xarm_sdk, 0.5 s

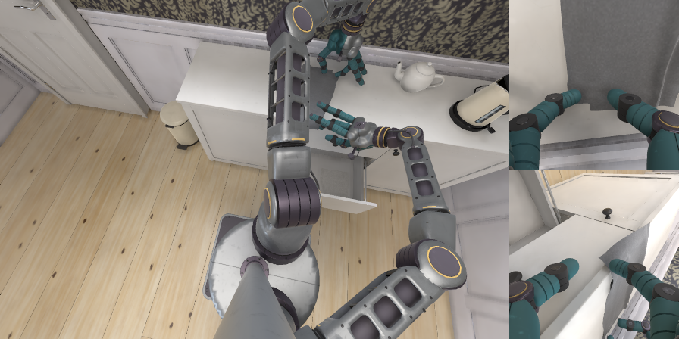R 207 670 855, -69 35 -63, -63 13 77, 50, tips 0 -40 232, 37 164 207, 0 38 234, -37 159 211. L 194 1033 901, 0 5 -100, -99 16 1, 43, tips 0 37 232, 37 -162 209, 0 -34 234, -37 -161 210. Camera -38 65 1735, -7 36 -93, 98 19 0
right.set_servo_cartesian([206.8, 669.9, 855.4, 129.4, 7.6, -110.5])
right.set_gripper_position(212)
right.move_thumb(0.0, -40.5, 231.7)
right.move_index(36.8, 164.3, 206.5)
right.move_middle(0.0, 38.1, 234.3)
right.move_ring(-36.8, 158.8, 211.5)
left.set_servo_cartesian([194.3, 1032.6, 900.9, 179.6, 2.7, -99.5])
left.set_gripper_position(180)
left.move_thumb(0.0, 37.1, 232.1)
left.move_index(36.8, -161.5, 209.1)
left.move_middle(0.0, -34.0, 234.3)
left.move_ring(-36.8, -161.0, 209.6)

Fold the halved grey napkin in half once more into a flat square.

right.set_servo_cartesian([207.0, 669.9, 855.4, 129.4, 7.6, -110.5])
right.set_gripper_position(213)
right.move_thumb(0.0, -41.1, 231.8)
right.move_index(36.9, 164.5, 206.8)
right.move_middle(0.0, 38.2, 234.3)
right.move_ring(-36.9, 165.3, 205.1)
left.set_servo_cartesian([198.2, 1032.5, 884.5, 179.9, 2.8, -99.4])
left.set_gripper_position(182)
left.move_thumb(0.0, 37.5, 232.1)
left.move_index(36.9, -165.9, 204.9)
left.move_middle(0.0, -34.2, 234.3)
left.move_ring(-36.9, -165.0, 205.7)
